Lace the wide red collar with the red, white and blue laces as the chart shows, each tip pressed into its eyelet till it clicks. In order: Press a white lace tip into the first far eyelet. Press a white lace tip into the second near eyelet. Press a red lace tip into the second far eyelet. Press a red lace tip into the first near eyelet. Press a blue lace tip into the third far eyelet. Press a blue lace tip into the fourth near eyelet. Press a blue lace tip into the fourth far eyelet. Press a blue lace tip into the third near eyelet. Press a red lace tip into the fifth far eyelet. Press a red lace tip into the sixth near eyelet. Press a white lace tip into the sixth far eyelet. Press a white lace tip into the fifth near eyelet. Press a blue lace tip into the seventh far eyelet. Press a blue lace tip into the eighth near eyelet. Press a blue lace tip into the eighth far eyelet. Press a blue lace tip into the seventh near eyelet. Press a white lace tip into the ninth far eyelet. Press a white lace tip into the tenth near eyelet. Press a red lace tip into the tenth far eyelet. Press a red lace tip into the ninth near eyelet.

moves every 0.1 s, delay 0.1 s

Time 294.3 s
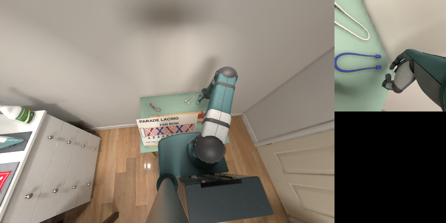C563 R596732412545589508481501598008t518530606i518563608m507543574e569601347 E494563

R504507506
R501503502501499499500
hold
hold
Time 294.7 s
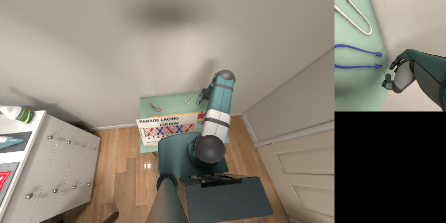C563 R598734414549586512477500597008t518530606i518563608m507543574e569606347 E494563

R491502498500499500500t499495500i499505500
R483504496500497500500
R486503496
R494501499t500499500
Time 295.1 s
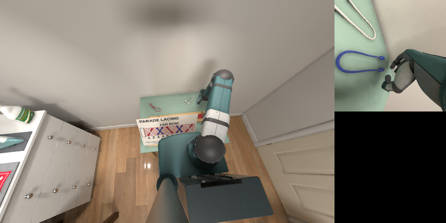C563 R594735413549586513475500597014t517526606i517568608m507543574e568606348 E494563

hold
hold
R500505500t501505500i501495500
R500510500
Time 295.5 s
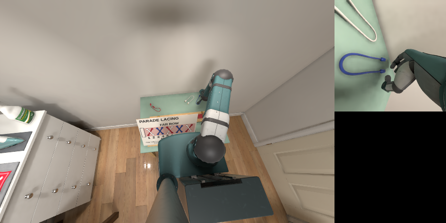C563 R593735413549586513475500597015t517526606i517568608m507543574e567606348 E494563

R500513500i501495500
R500514500t500502500i500495500
R500511500i500495500
R500506500t500501500i501495500
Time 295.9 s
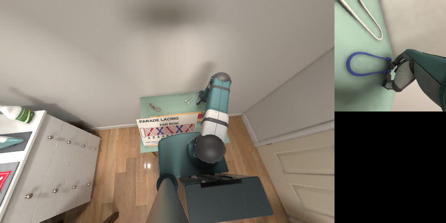C563 R593741413549586513475500597007t518531606i518562608m507543574e567611348 E494563

Rt500500499i500498499
Rt500503498i501496498m500500498
Rt500506497i501493497m500500497
Rm500500497
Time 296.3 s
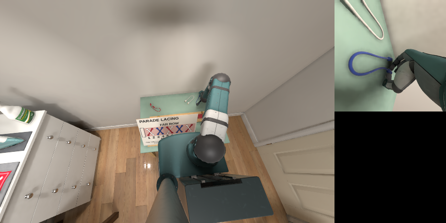C563 R593741413549586513475499597003t518533605i519558607m507543573e567612348 E494563

Rt501505498i501494498m500500497
Rt501505499m500500497
Rt500506498i501494497m500500497
Ri501493497m500500497
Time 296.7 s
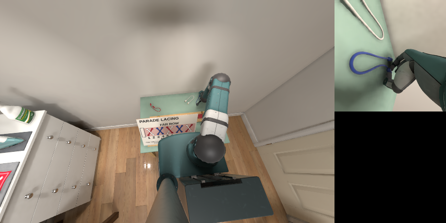C563 R593741413549586513475499597001t518534605i519557607m507544569e567612349 E494563

Rm500500497
hold
R500500499m500500497
R500497499
